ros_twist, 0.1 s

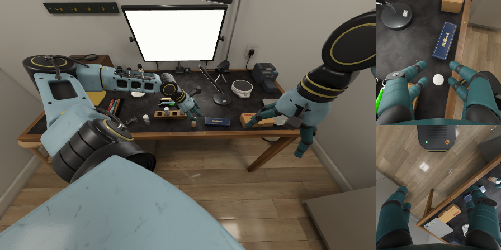R 411 16 276, 0 0 -100, 0 100 0, 112, tips 19 -66 131, 19 66 131, -19 66 131, -19 -66 131. L 455 327 97, 47 -30 -83, -54 -84 0, 40, tips 19 28 131, 19 -28 131, -19 -28 131, -19 28 131. Camera 107 54 558, 45 43 -79, 69 -72 0

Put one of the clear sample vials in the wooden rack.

right_twist: {linear: {x: 0.000, y: 0.000, z: 0.000}, angular: {x: 0.00, y: 0.00, z: 0.00}}
right_gripper: {position: 0.112}
right_thumb: {thumb_x: 0.000, thumb_y: 0.000, thumb_z: 0.000}
right_index: {index_x: 0.000, index_y: 0.000, index_z: 0.000}
right_middle: {middle_x: 0.000, middle_y: 0.000, middle_z: 0.000}
right_ring: {ring_x: 0.000, ring_y: 0.000, ring_z: 0.000}
left_twist: {linear: {x: 0.000, y: 0.000, z: -0.056}, angular: {x: 0.00, y: 0.00, z: 0.00}}
left_gripper: {position: 0.040}
left_thumb: {thumb_x: 0.000, thumb_y: 0.000, thumb_z: 0.000}
left_index: {index_x: 0.000, index_y: 0.000, index_z: 0.000}
left_middle: {middle_x: 0.000, middle_y: 0.000, middle_z: 0.000}
left_ring: {ring_x: 0.000, ring_y: 0.000, ring_z: 0.000}
